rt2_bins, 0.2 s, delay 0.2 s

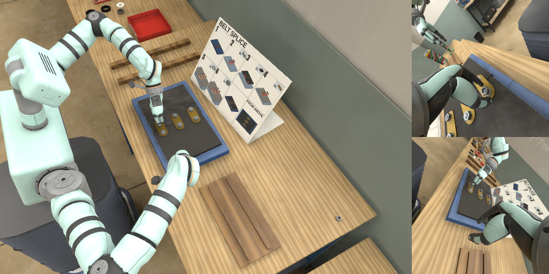R 432 -266 999, 0 0 -100, 41 91 0, 17, tips 13 19 105, 13 60 105, 5 36 62. L 449 14 911, 0 1 -100, 16 99 1, 19, tips 13 -18 104, 13 -61 105, 6 -37 62. Base. Camera 290 -717 1887, 25 50 -83, 90 -44 0

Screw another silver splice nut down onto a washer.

0 128 128 128 128 128 128 202 128 128 128 128 128 128 128 128 128 127 128 128 128 130 196 198 128 128 128 128 128 128 128 128 128 128 128 128
